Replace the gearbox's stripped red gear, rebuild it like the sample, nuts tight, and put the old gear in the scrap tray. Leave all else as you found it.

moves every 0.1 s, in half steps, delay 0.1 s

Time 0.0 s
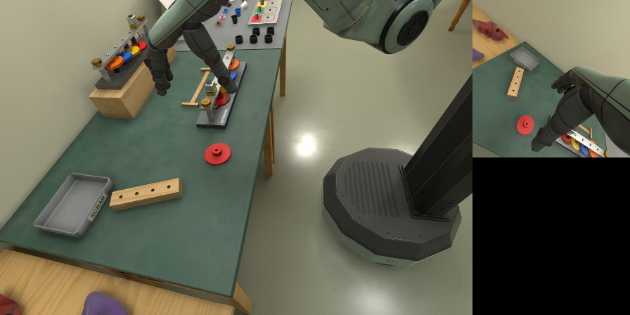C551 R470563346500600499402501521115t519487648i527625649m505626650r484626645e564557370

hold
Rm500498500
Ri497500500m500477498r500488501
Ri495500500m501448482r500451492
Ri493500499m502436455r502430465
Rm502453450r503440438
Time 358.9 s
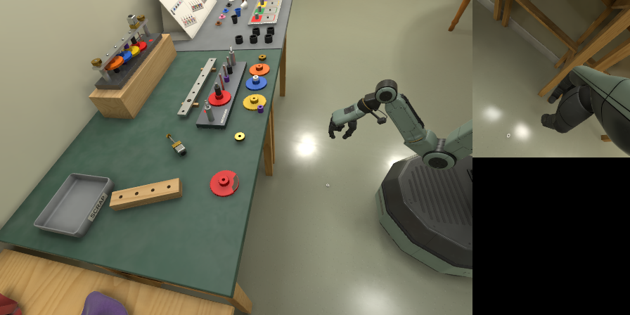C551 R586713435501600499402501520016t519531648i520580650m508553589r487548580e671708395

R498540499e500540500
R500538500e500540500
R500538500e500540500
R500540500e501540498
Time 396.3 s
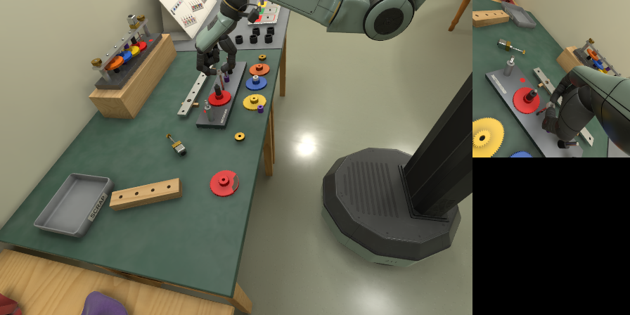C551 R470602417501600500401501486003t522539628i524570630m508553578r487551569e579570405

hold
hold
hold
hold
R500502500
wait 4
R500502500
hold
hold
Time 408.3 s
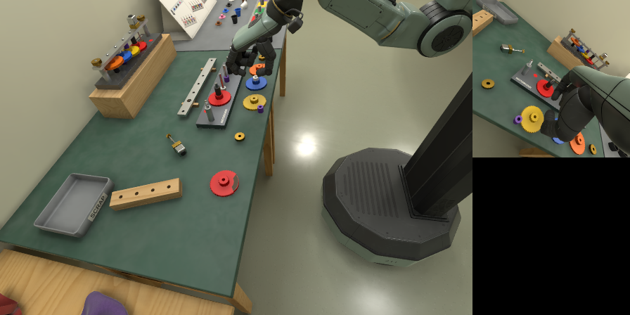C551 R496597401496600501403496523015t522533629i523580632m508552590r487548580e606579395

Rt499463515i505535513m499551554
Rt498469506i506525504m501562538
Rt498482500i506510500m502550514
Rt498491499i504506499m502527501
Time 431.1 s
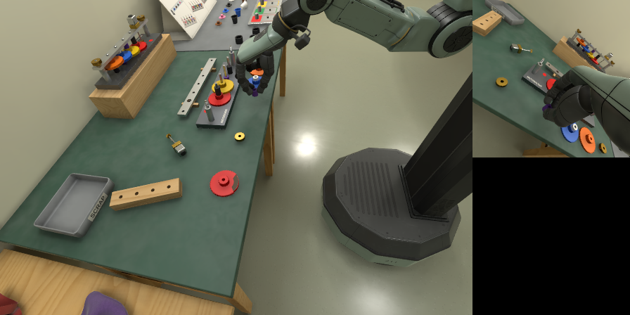C551 R497602394495600500403495522008t520544648i531571649m508570650r487551568e611579394

R482470517
R480472520
R476478522
R471486526
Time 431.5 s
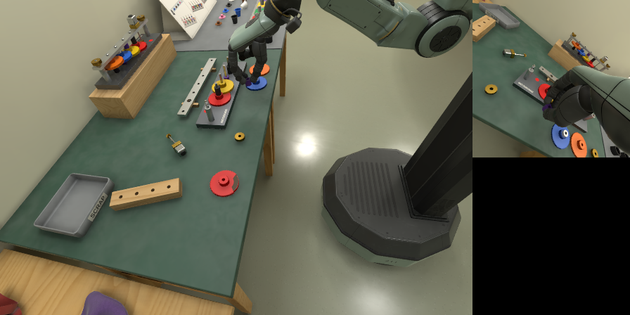C551 R493595398495600500403495522008t520544648i531571649m508570650r487551568e604578394

R468492527
R465492528
R466494526
R469496525
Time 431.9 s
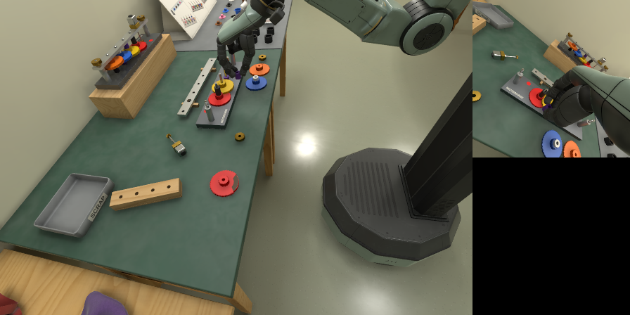C551 R486593404495600500403495522008t520544648i531571649m508570650r487551568e596577396

R468494527500502500500
R468496527
R467498529
R468500527
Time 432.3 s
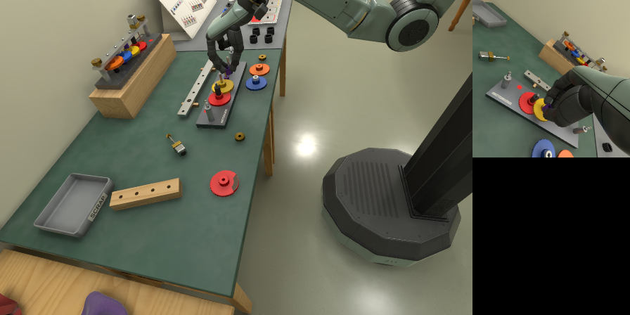C551 R479592410496600500403496523008t520544648i531571649m508570650r487551568e589574398

R471504522t503508498m500496498r500501500
R476508518
R485512512
R490510508
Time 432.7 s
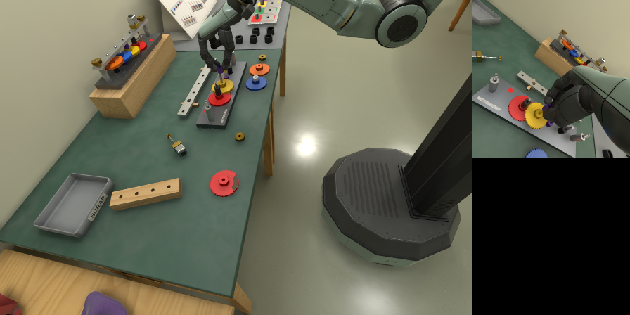C551 R473594415496600500403496523008t521544649i531571649m508570649r487552568e584572400

hold
hold
R500500500
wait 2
R500502500
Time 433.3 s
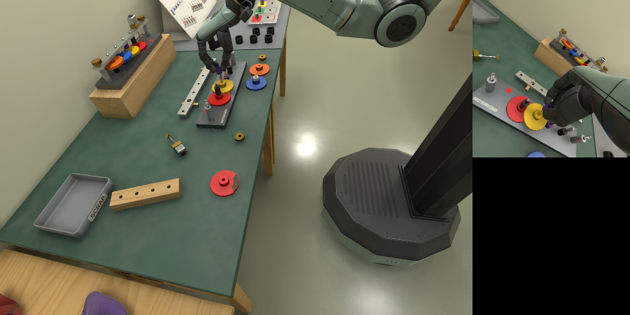C551 R472595416495600500403495523008t521544649i531571649m508570649r487552568e583572401

hold
R501502498
R501504498
R502504501
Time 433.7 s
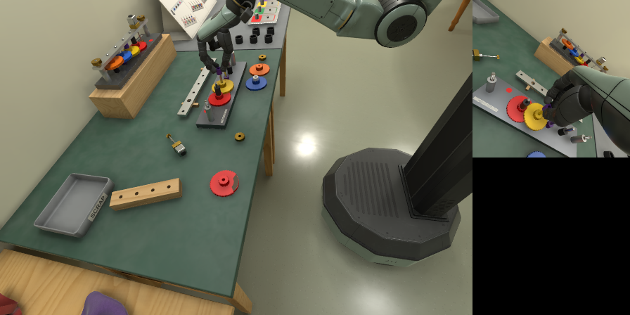C551 R472595416495600500403495523008t521544649i531571649m508570649r487552568e584572400

hold
R500502500
R500504500
R500506500
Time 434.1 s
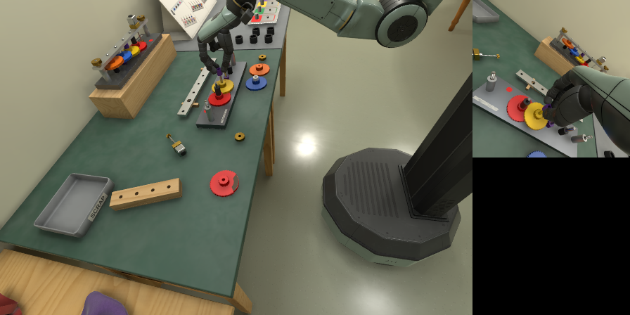C551 R472596416495600500403495523008t521544649i531571649m508570649r487552568e584572400

R500504500
R501504498
R500506500
R500506500
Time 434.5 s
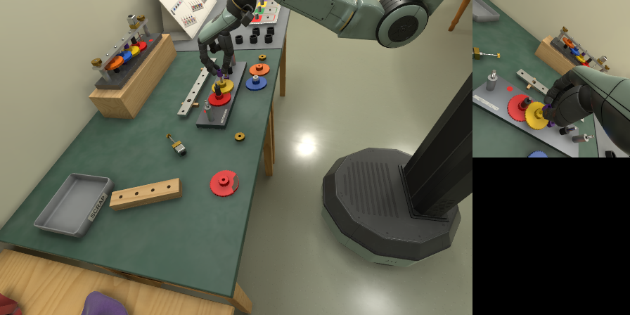C551 R472597416495600500403495523008t521544649i531571649m508570649r487552568e584573400

R500504500
R500502500
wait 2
R500502500
R499506502
